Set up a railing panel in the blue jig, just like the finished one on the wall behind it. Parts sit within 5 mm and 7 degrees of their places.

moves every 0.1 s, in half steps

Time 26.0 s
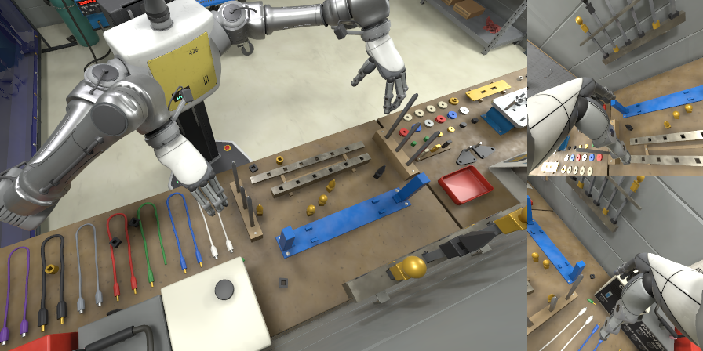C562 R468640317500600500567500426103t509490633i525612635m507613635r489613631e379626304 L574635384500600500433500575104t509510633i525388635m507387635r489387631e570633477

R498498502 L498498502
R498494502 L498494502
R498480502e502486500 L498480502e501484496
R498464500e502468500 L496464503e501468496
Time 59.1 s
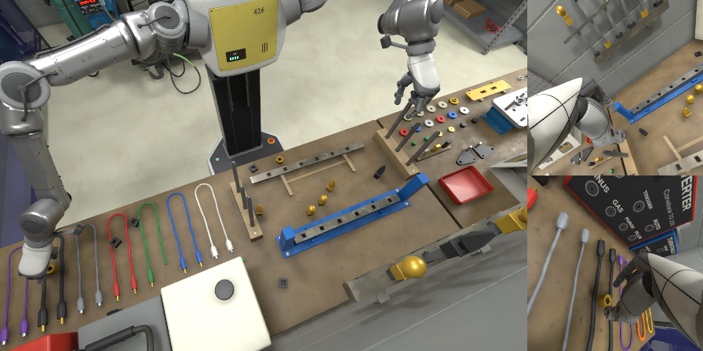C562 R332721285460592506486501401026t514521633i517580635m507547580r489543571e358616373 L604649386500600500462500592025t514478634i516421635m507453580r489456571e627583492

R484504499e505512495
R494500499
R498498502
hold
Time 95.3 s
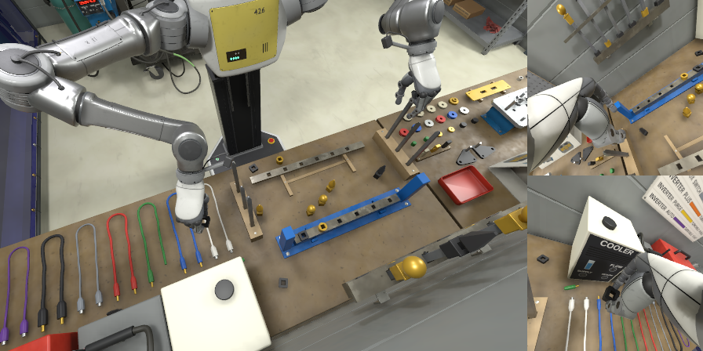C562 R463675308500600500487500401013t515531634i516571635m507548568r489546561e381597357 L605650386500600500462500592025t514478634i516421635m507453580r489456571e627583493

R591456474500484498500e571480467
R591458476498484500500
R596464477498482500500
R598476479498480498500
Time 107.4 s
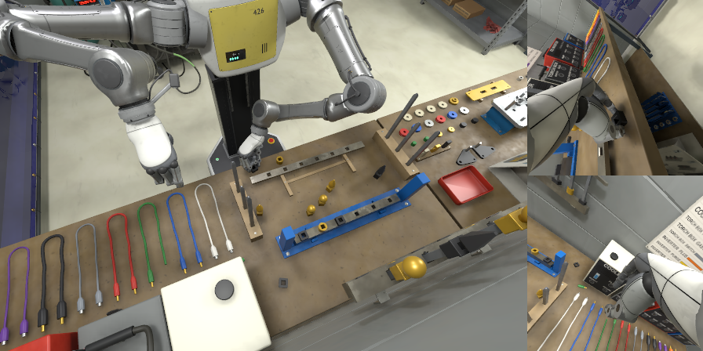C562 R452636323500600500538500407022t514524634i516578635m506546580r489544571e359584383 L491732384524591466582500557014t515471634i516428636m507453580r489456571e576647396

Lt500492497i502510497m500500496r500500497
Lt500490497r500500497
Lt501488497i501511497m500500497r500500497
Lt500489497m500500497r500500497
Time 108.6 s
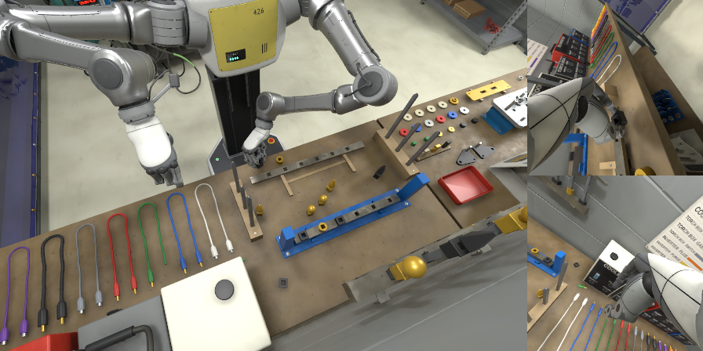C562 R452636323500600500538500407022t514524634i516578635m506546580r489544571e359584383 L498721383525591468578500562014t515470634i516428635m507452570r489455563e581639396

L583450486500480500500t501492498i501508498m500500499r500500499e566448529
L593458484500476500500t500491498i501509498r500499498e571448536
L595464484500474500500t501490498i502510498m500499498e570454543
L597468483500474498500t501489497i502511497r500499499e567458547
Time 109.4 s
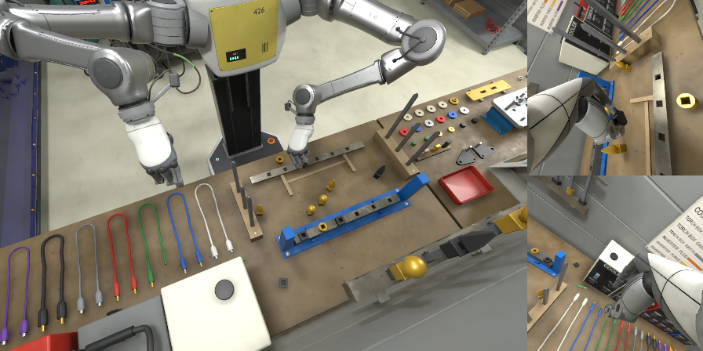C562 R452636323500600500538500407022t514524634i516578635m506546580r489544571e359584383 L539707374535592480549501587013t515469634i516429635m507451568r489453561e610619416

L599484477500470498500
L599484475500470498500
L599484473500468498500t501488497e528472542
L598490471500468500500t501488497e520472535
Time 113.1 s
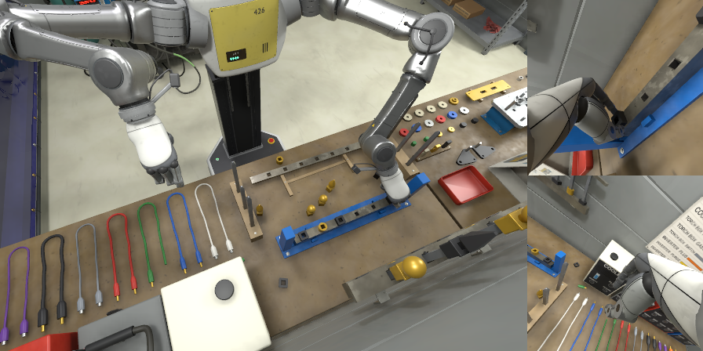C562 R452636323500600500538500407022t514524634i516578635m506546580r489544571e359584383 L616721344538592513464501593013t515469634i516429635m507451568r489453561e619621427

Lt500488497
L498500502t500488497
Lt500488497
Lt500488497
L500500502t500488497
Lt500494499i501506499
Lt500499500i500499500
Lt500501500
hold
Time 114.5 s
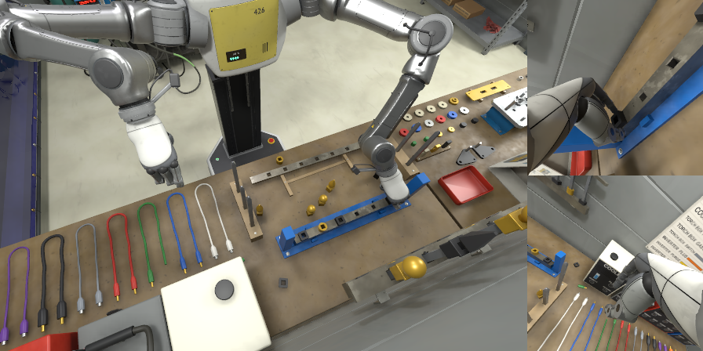C562 R452636323500600500538500407022t514524634i516578635m506546580r489544571e359584383 L616722344538592513464501593022t514475634i516423635m507452571r489454564e619622427

Lm500502508r500501506
Lm500500506r500501505
Lm500500502r500502504
L496488501m500500502r500502503
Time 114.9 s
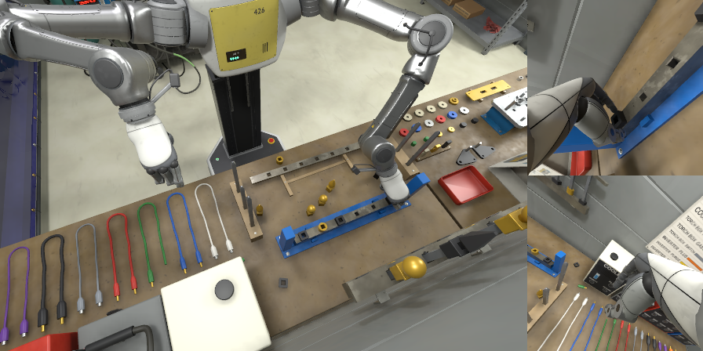C562 R452636323500600500538500407022t514524634i516578635m506546580r489544571e359584383 L616721344538592513464501593023t514476634i516422636m507453578r489456570e619622427

L487472498m500500502e496480490
L480458499e495472493
L476454500500502500500e497468496
L463456510498510502500t499503500i500497500
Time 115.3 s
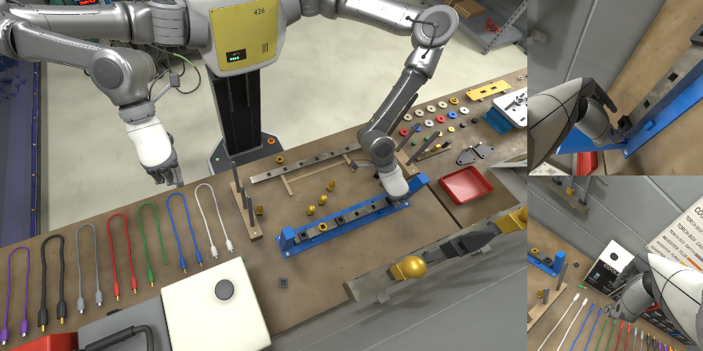C562 R452636323500600500538500407022t514524634i516578635m506546580r489544571e359584383 L611713343538592512465502594023t514476634i516422636m507453580r489457571e619616427

L441458522499518506500
L425462535497524509500i500498500
L416468543498530511500
L411476548500532512500e515482528
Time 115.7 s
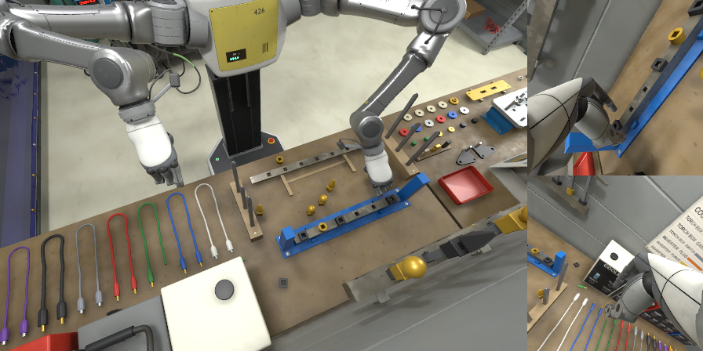C562 R452636324500600500538500407022t514524634i516578635m506546580r489544571e359584383 L594705351533594503484502599027t514479634i516419636m507453580r489457571e622611433

L411484550500534512500e510484521
L411490550500534512500
L410492552502534512500
L408500554502534514500
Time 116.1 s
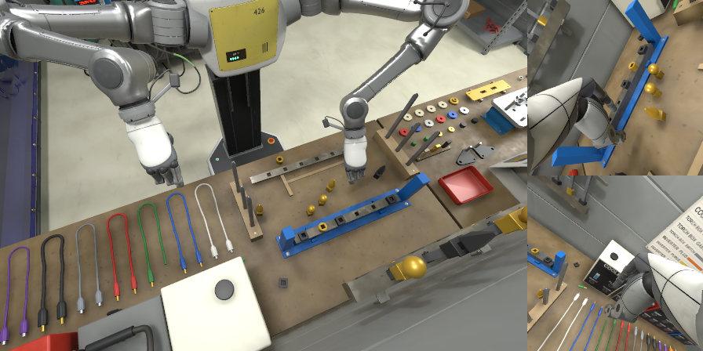C562 R452636323500600500538500407022t514524634i516578635m506546580r489544571e359584383 L574703361526597496510502600027t514479634i516419636m507453580r489457571e624610437

L408504553502534514500e503512504
L410510552504534513500e497514494
L410514552504534511500e496522490
L410520552506534511500e493526483
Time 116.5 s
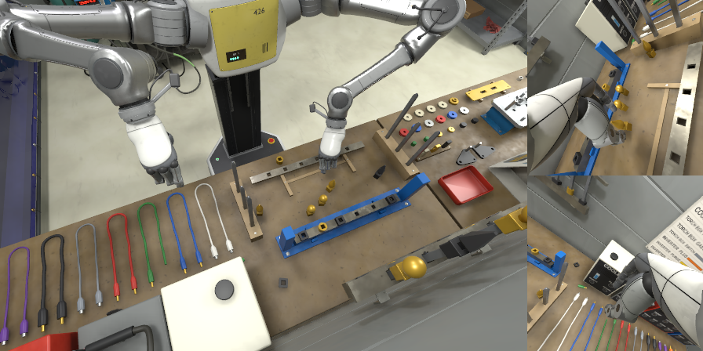C562 R452636323500600500538500407022t514524634i516578635m506546580r489544571e359584383 L554706372516598493534501594027t514479634i516419636m507453580r489457571e624613437

L412524552506534511500e493532481
L413528550506532511500e487536474
L413534550506532511500e482540469
L416534545506532511500
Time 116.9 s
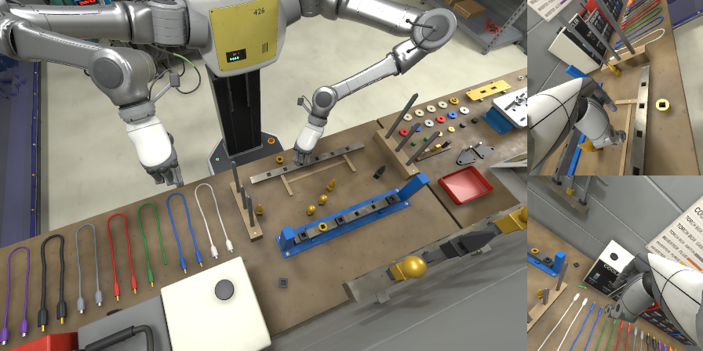C562 R452636323500600500538500407022t514524634i516578635m506546580r489544571e359584383 L535712383507600494556501583027t514479634i516419636m507453580r489457571e621621431

L424536542508530511500
L435534536508528509500
L446530530505522507500
L459522523505516505500
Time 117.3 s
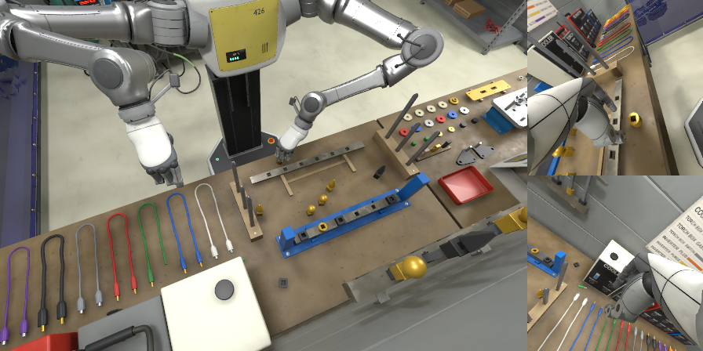C562 R452636323500600500538500407022t514524634i516578635m506546580r489544571e359584383 L521720390501600499570500571027t514479634i516419636m507453580r489457571e617629425

L472516517503512504500
L484510511502508502500
L493504507
L496500503
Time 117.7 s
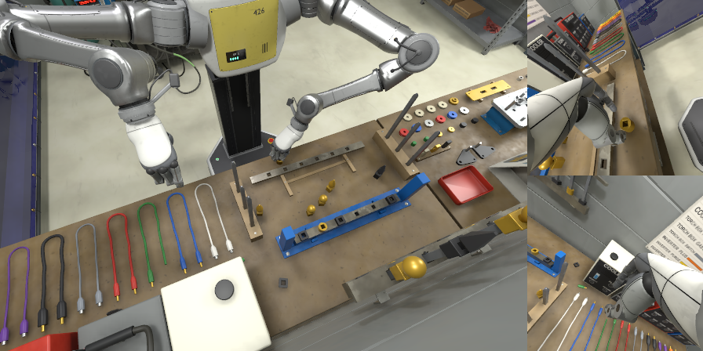C562 R452636323500600500538500407022t514524634i516578635m506546580r489544571e359584383 L518722392501600500574499568027t514479634i516419636m507453580r489457571e614632422

hold
hold
hold
L501510504
L499520504
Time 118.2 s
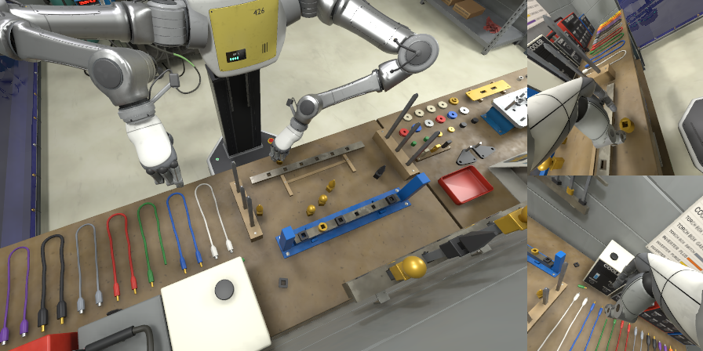C562 R452636323500600500538500407022t514524634i516578635m506546580r489544571e359584383 L518723392501600500574499568027t514479634i516419636m507453580r489457571e614633422

L500526502e496522501
L500528502e496522501
L500526502e498522502
L500522502t500498500i500502500e501520504
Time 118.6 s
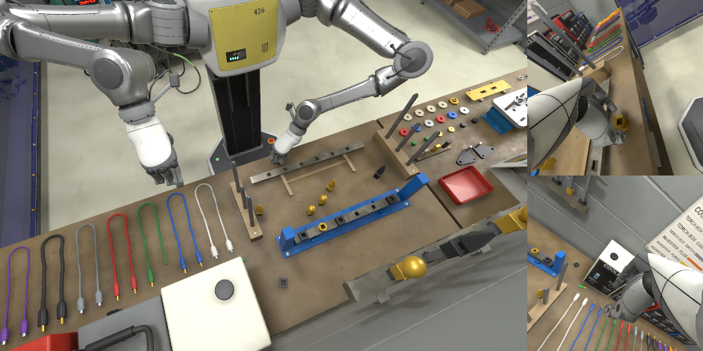C562 R452636323500600500538500407022t514524634i516578635m506546580r489544571e359584383 L518729392501600500574499568027t514479634i516419636m507453580r489457571e613638422

L500516502t501494500i500506500e498514502
L500510502t501491500i500509500e498508500
Lt502490500i500511500e500506502
Lt500496500i500503500
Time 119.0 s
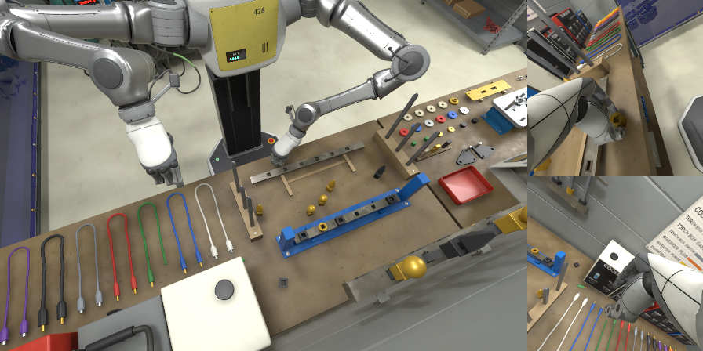C562 R452636323500600500538500407022t514524634i516578635m506546580r489544571e359584383 L518731392501600500574499568015t515471634i516428636m507453580r489457571e613640423

L500500502t500496499i501505499m500500499r500500499
Lt500492498i501509497m500500497r500500497
Lt501489497i502512496m500500496
Lt500490497r500500497
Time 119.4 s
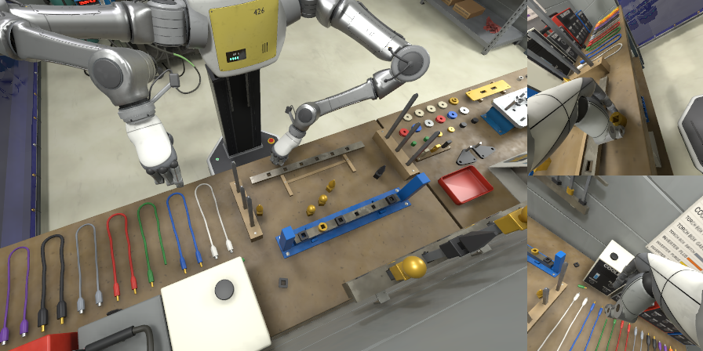C562 R452636323500600500538500407022t514524634i516578635m506546580r489544571e359584383 L518732392501600500574500568013t515470634i516430635m507453577r489457568e613641423

Lt501488497i502511497m500500497r500500497
Lt501488497m500500497r500500497
Lt501488497m500500497r500499497
Lt501488497m500500497r500499497
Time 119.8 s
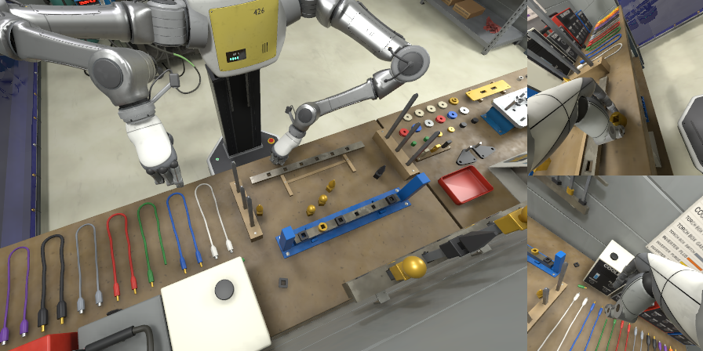C562 R452636323500600500538500407022t514524634i516578635m506546580r489544571e359584383 L518732392501600500574500568013t515470634i517430635m507453574r489457565e613641423

L503496504t501489497m500500497r500499497
L502478502
L502458500t501489497m500500497r500499498e505460493
L508444497500494500500e510448496
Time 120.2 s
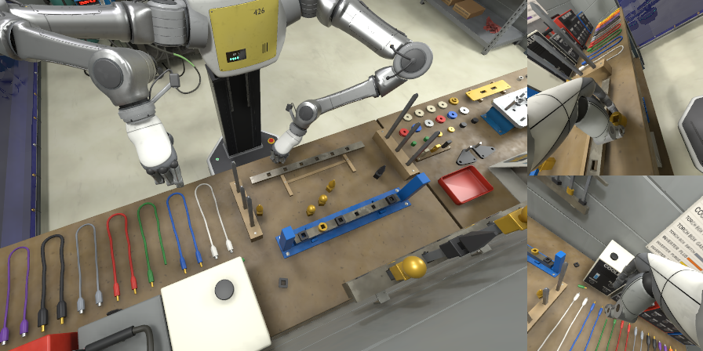C562 R452636323500600500538500407022t514524634i516578635m506546580r489544571e359584383 L518727392500600500574500568013t515470634i517430635m507453570r489455562e614637423

L517436491500488500500e513444504
L529434481500480500500t501489497m500499498r500498499e516440511
L540436473500474500500e517442517
L547446467500470500500e518452521
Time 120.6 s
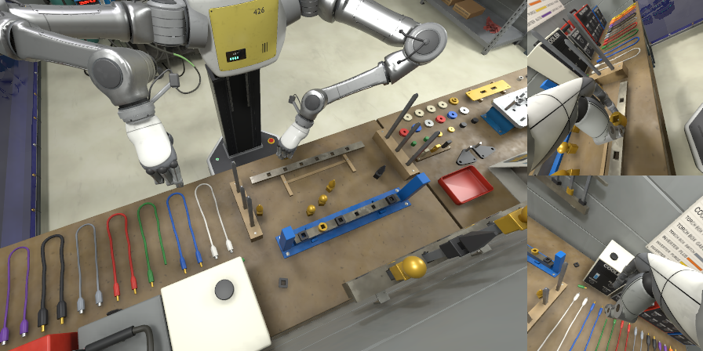C562 R452636323500600500538500407022t514524634i516578635m506546580r489544571e359584383 L524713387500600500563500577013t515470634i517430635m507452568r489453560e617625425

L551456465500466500500e516460524
L553464464498466500500e516468524
L554470462498466500500
L558476461500464500500
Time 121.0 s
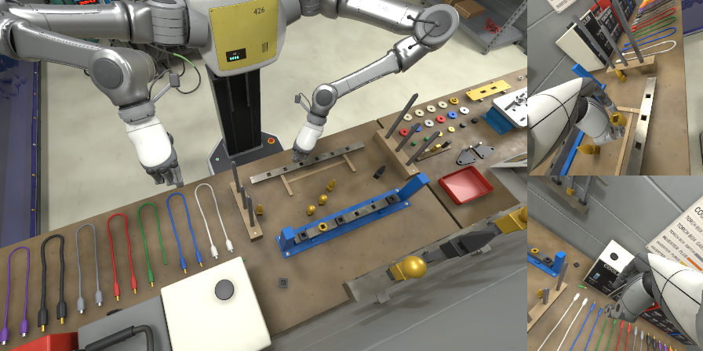C562 R452636323500600500538500407022t514524634i516578635m506546580r489544571e359583383 L535705379499600500542500591013t515470634i517430635m507452567r489453560e621617431

L558480461500464498500
L560484461500466498500
L564486460500466498500e506480511
L568488458498466498500e504484510
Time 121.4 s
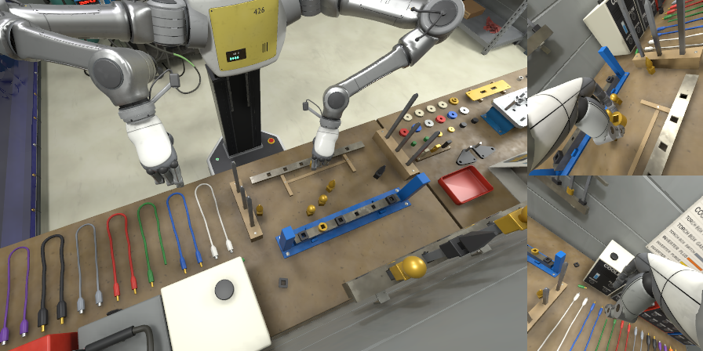C562 R452636323500600500538500407022t514524634i516578635m506546580r489544571e359584383 L549702369500600500516500599013t515470634i517430635m507452567r489453560e623614434

L569490456498466500500e504490510
L573494455500466500500e503490506
L580498456500466498500e500494502
L581502453500466498500e500502500
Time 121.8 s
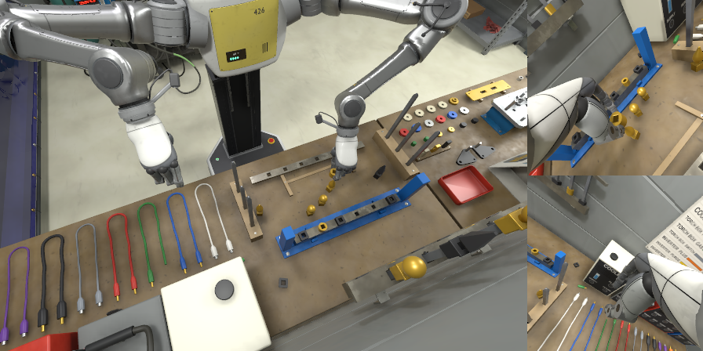C562 R452636323500600500538500407022t514524634i516578635m506546580r489544571e359584383 L565701359499600500490500599013t515470634i517430635m507452567r489453560e624611436

L581508453500464498500e497506492
L580514456498464498500e494510487
L578520458498466498500
L574528461500466498500
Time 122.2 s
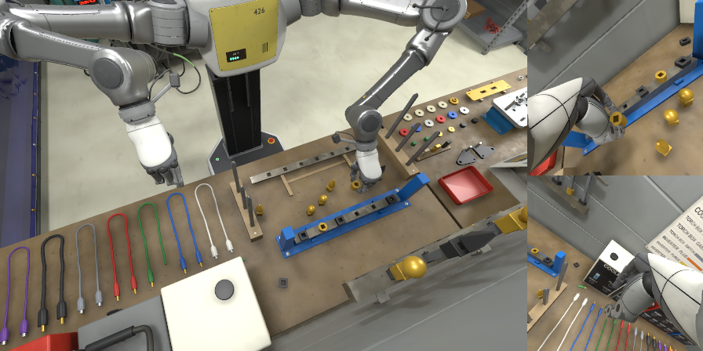C562 R452636323500600500538500407022t514524634i516578635m506546580r489544571e359584383 L582704348499600500464499593013t515470634i517430635m507452567r489453560e623613435

L569534464500466498500
L559534467498468498500
L550534475498472498500e488530476
L537530481498476498500e485524474
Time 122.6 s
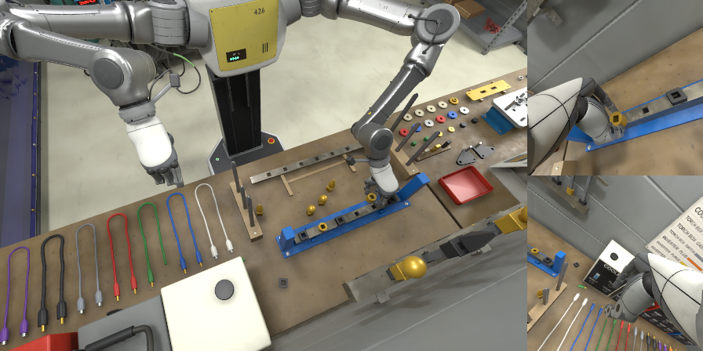C562 R452636323500600500538500407022t514524634i516578635m506546580r489544571e359584383 L596712340499600500443499582013t515470633i517430635m507452567r489453560e621619431

L528526487500480498500
L519520491500486498500
L511514494498490498500
L506506499
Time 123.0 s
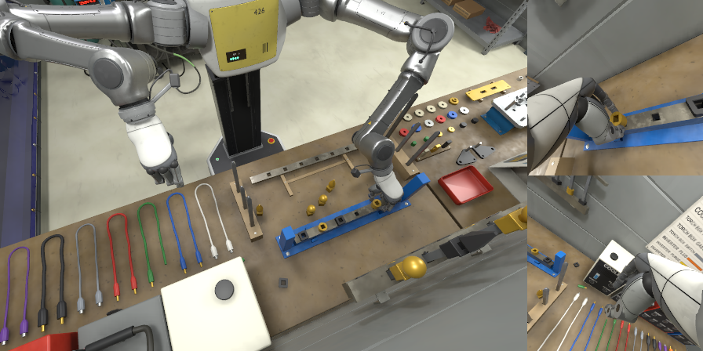C562 R452636323500600500538500407022t514524634i516578635m506546580r489544571e359584383 L600717338500600500433500575013t515470633i517430635m507452567r489453560e619623428

L502500502500498500500
hold
hold
hold
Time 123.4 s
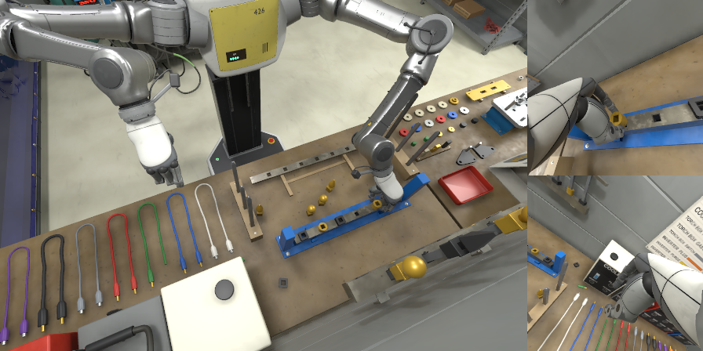C562 R452636323500600500538500407022t514524634i516578635m506546580r489544571e359584383 L601717338500600500433500574013t515470633i517430635m507452567r489453560e619623427

L499506504500498498500
L499512504
L499512504
L499510504
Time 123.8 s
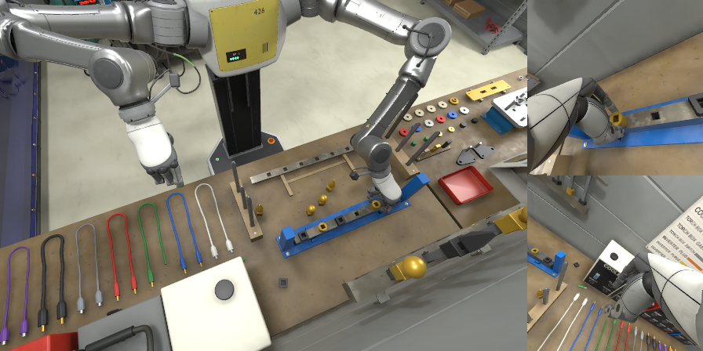C562 R452636323500600500538500407022t514524634i516578635m506546580r489544571e359584383 L601720338501600500432500573013t515470634i517430635m507452567r489453560e619625427

hold
L500500502
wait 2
Lt502491498i500508498
Lt501497500i500503500
